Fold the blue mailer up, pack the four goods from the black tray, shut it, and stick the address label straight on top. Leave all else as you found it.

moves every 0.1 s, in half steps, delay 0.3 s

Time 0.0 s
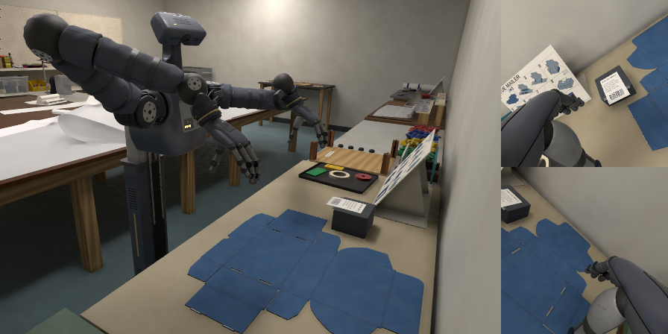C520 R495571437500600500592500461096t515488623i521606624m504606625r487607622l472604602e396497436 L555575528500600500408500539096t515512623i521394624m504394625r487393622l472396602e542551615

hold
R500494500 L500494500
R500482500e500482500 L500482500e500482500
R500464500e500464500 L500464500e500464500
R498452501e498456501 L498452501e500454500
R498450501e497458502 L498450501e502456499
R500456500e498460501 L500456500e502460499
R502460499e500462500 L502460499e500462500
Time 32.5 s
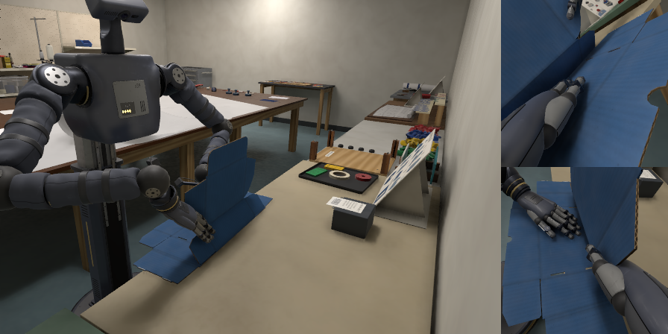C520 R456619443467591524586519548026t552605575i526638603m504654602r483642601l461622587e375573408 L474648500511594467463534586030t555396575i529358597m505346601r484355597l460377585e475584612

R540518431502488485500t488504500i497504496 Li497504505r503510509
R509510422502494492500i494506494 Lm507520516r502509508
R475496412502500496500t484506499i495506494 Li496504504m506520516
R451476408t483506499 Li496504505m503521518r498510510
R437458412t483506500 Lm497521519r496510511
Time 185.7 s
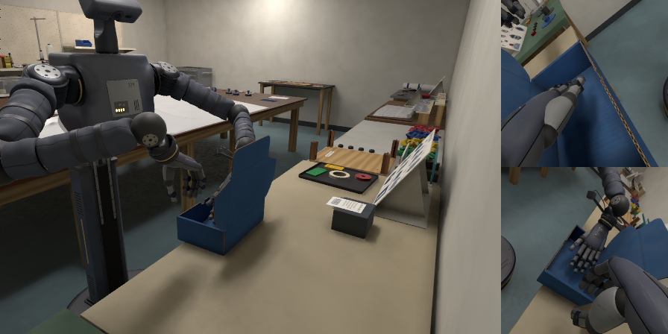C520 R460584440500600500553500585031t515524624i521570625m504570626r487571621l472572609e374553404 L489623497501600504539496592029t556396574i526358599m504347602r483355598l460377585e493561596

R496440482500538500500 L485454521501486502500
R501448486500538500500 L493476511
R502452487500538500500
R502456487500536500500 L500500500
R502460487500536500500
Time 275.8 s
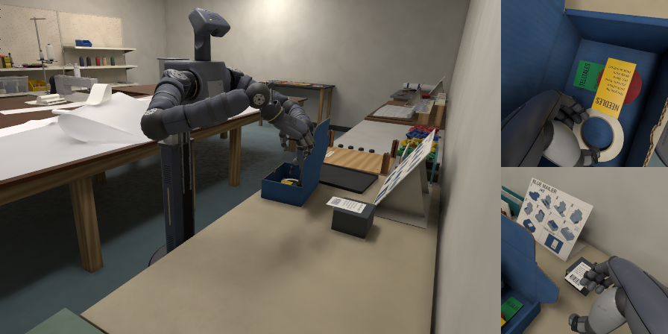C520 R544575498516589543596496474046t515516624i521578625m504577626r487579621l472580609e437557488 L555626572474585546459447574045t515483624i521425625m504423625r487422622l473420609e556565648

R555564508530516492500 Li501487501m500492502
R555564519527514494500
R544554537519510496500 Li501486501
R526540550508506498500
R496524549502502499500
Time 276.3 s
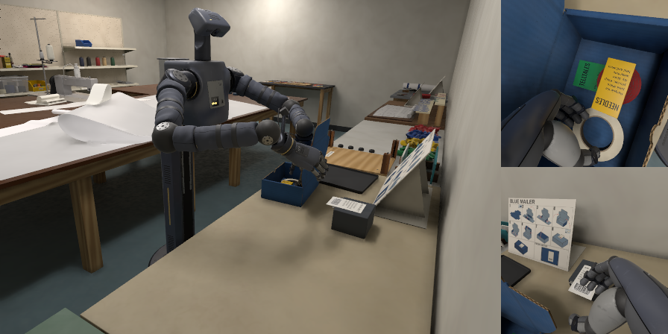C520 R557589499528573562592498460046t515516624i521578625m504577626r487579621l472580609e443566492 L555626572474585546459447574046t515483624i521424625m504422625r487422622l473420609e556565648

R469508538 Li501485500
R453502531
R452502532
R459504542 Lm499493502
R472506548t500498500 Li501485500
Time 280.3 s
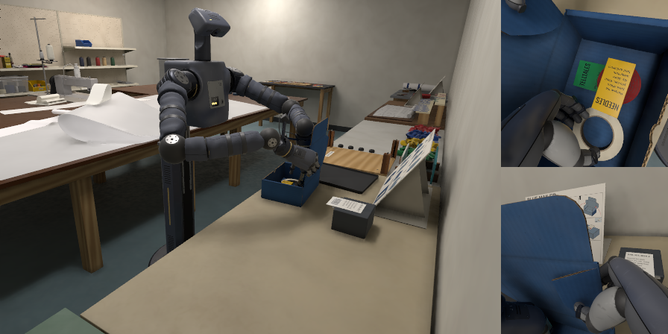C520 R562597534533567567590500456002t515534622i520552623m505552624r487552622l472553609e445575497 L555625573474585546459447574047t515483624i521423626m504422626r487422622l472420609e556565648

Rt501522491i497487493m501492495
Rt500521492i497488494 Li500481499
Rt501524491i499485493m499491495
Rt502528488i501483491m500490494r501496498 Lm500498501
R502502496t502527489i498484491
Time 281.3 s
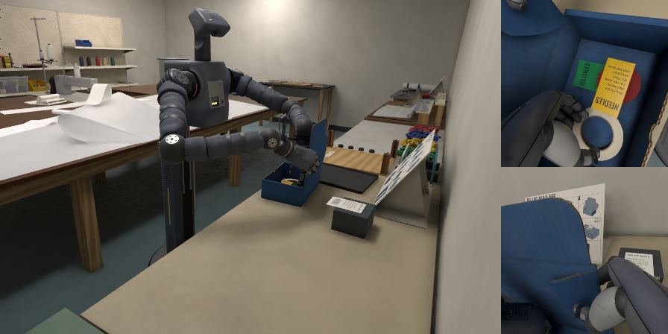C520 R562597534533567567590500456003t515531623i521549624m507549624r488549621l472549609e445575497 L555625573474585547459447574048t515484624i521421625m504420625r487422622l472420609e556565648

R476498486t500492500i500514500m500514500r500512500l500514500 L471430537i500516501e516470532
R471500482t500483500i500523499m499526499r500522501l500525500 L487444558i500515500e518470552
R469500478t500481500i499526499m499524499r500518501l500522500 L509462580e515480574
R469500470t500484500i500513500m499513500r500512500 L528476592
R470500460t500497501i500502501m499502501r499507500l501506500 L533486594
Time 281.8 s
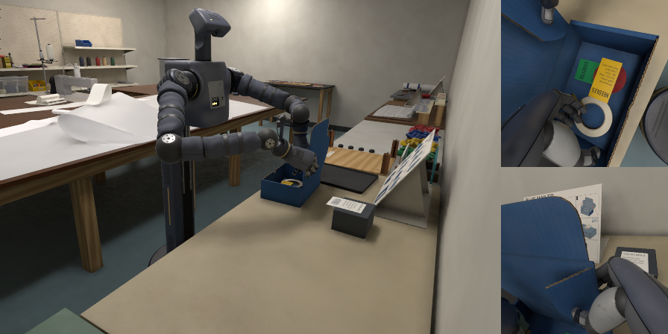C520 R559597531533567567590500456018t515524623i521558625m505557625r488556621l471556609e442574496 L550611578474584547459446574051t515484624i521414626m504422625r487422622l472420609e559560653

R474492446t500505501l501503500 L531492582
R477480435t500509501r500502500 L526496561
R486472439t500508500m500499500 L516498537
R495472452
R500482472 L501502502
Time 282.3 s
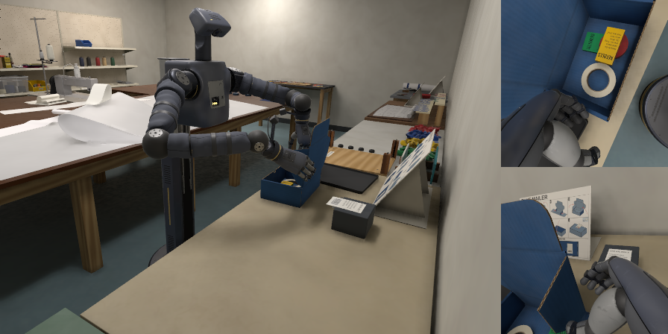C520 R551596521533567566590500456055t515508624i521578625m504579625r487578622l472580609e433569493 L556604600474584547459446574047t515484624i521422625m504422625r487422622l472420609e561556676

R500492488
hold
hold
hold
hold
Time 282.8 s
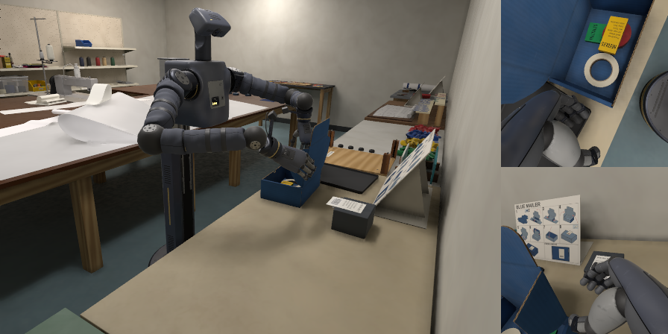C520 R549591511533567567590500456047t515516624i521578625m504578625r488578622l472580609e431566491 L558604605474584547460446574047t515484624i521422625m504422625r487422622l472420609e561556680

hold
R498502504
hold
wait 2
R486472515497492502500
R471442533491482505500
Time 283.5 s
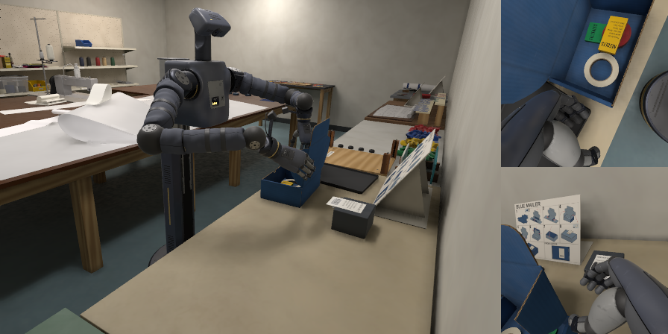C520 R548591511533567567590500456047t515516624i521578625m504578625r488578622l472580609e430566492 L558604605474584548459446574047t515484624i521422625m504422625r487422622l472420609e561556680

R460422546488476507500
R455418554487474510500
R454420561485472513500
R459428565482472517500
R468446569481474520500e549468493
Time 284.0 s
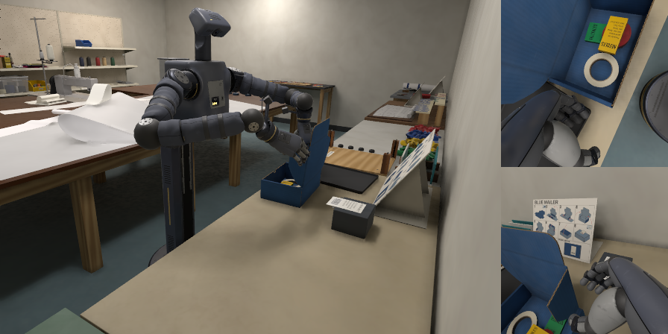C520 R541579519521572566595501468047t515516624i521578625m504578625r488578622l472580609e429561490 L558604605474584548459446574047t515484624i521422625m504422625r487422622l472420609e561556680

R477466568479478524500
R487488565476484527500
R496506562474490527500
R503522558471492526500
R507532556471492526500
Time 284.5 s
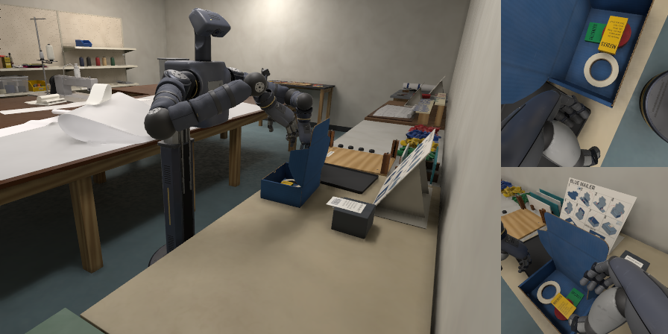C520 R531565537491585551598518489047t515516624i521578625m504578625r488578622l472580609e443552488 L558604605474584548459446574047t515484624i521422625m504422625r487422622l472420609e561556680

R511542551473492525500
R518554547473490525500
R523576540474486524500
R526594533478484522500
R525606527481484520500
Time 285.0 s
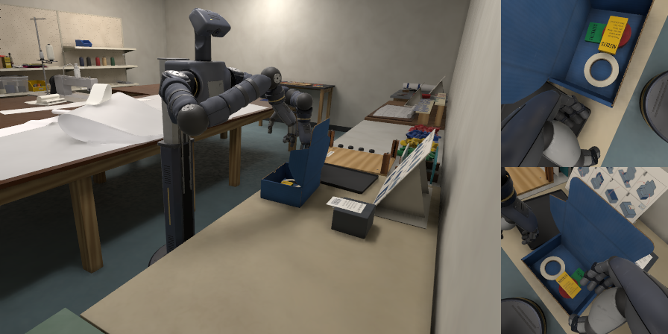C520 R532574550468590529593536489047t515516624i521578625m504578625r488578622l472580609e461550492 L558604605474584548459446574047t515484624i521422625m504422625r487422622l472420609e561556680

R525608523485484518500
R522608515489486513500
R525606507491490508500e522532531
R529592495495494503500
R533574486
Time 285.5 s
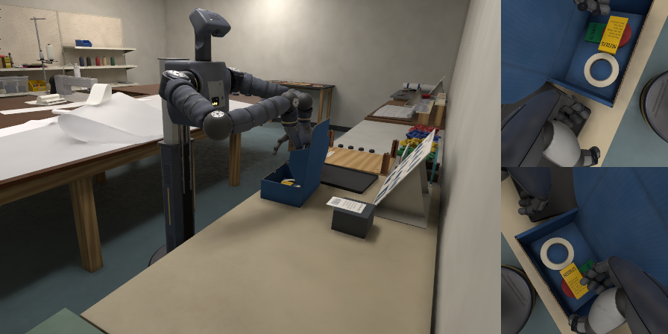C520 R539603557447585506584553495047t515516624i521578625m504578625r488578622l472580609e481559506 L558604605474584548459446574047t515484624i521422625m504422625r487422622l472420609e561556680

R526560485
R516552488
R507544496
R502534499
R500524500
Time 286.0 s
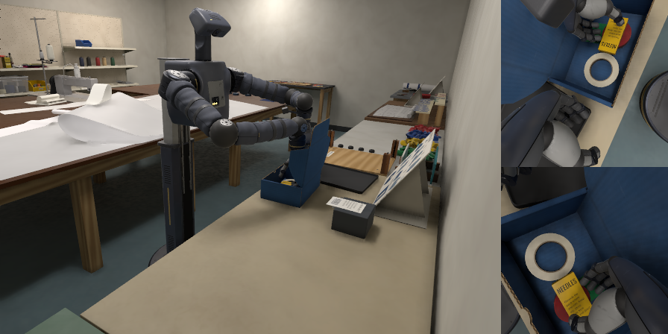C520 R546621554445584503583555496047t515516624i521578625m504578625r488578622l472580609e483564510 L558604605474584548459446574047t515484624i521422625m504422625r487422622l472420609e561556680

R497520499
R496518500i500504501m500504501
Ri500507502m500506502
Ri500508502m500507502
Ri501510502m500509502
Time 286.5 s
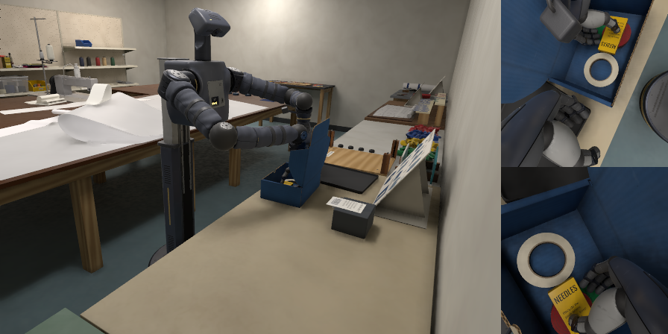C520 R547627554447585503585553496042t515516624i521572624m504573624r488577621l472580609e483567512 L558604605474584547459446574047t515484624i521422625m504422625r487422622l472420609e561556680

Ri501511501m500510502 L505500501498498501500
Ri501512501m500511502 L529496514492492502500
Ri501513501 L555494528483486503500
Ri501514501m500512503 L572494537475482505500
Ri501515501m500512503 L576492537471478505500
Ri501516501m500513503 L574492524471478505500
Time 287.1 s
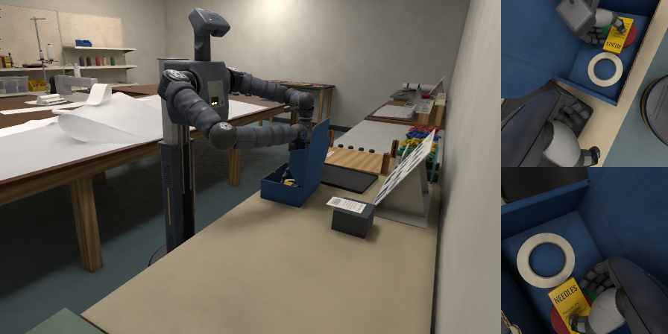C520 R547627554448585503585552496042t515516624i521573625m504574624r488578621l472580609e483567512 L561603607471586543457448574047t515484624i521422625m504422625r487422622l472420609e561556683

Ri501516501 L569492511471478505500
Ri501517501m500514503 L561494497472478507500e490498527
Ri501517501 L556494489472476507500e493502516
Ri502518501m500514503 L556494484471476505500
Ri502519500m500515502 L554496485471478505500
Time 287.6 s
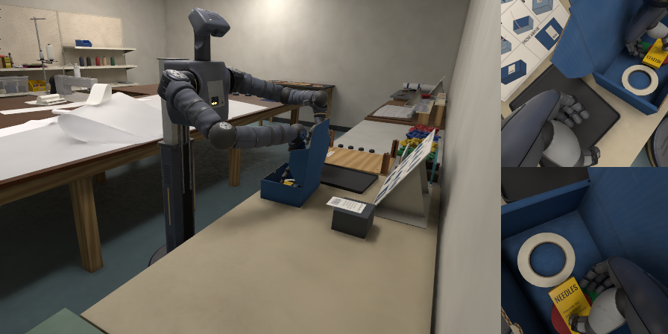C520 R547627554448585503585552495043t515516624i521574625m504575625r488578621l472580609e483567512 L581601612460591509443468576047t515484624i521422625m504422625r487422622l472420609e556556699

L554496485472478504500
Ri502519500m500515502 L553498484472476504500
Ri502520500 L550498478471476505500
Rm500515502 L548496475471476505500
Ri502521500 L543496466471478505500
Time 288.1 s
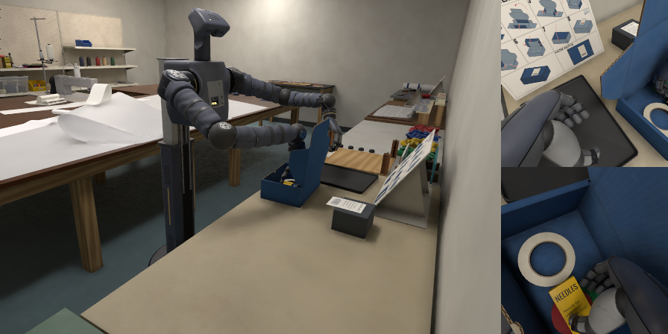C520 R547626554448585502585552495044t515516624i521575625m504576625r488578621l472580609e483567512 L593599607457588480430482569047t515484624i521422625m504422625r487422622l472420609e554558701

Rm500516502 L539498455471478505500
Ri502521500 L533498444471476505500
Ri502522500 L523500436472478507500
L504504431480484505500
Ri502523499 L486514435488490502500e502514476
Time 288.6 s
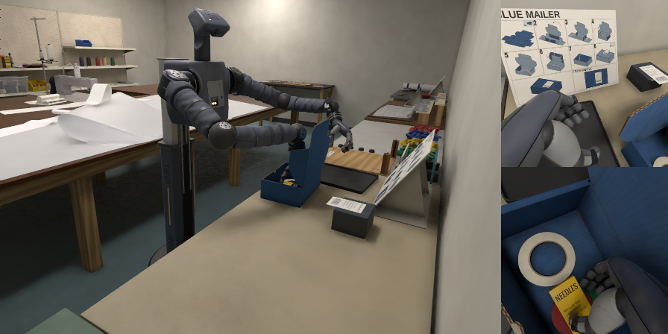C520 R546626554448585502585552495045t515516624i521575625m504577625r488578621l472580609e483567512 L604597597461576448417495556047t515484624i521422625m504422625r487422622l472420609e553564699

L466514462
Ri502523499m499516503 L456512491
L450508513
Ri502524499 L448506518
L446506510t500501501
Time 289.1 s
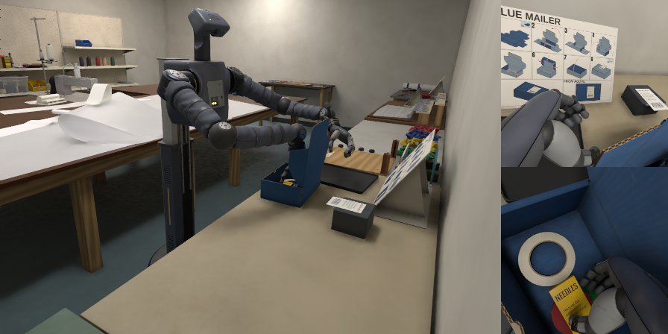C520 R546626554448585503585552496046t515516624i521576625m504578625r488578621l472580609e483567512 L598598583465567434412500547047t515483624i521422625m504422625r487422622l472420609e552569695

L445508497t500503501
L453496478
L461482465t502506501
Rm500515502 L476466458t503507501
L488458459t505507500
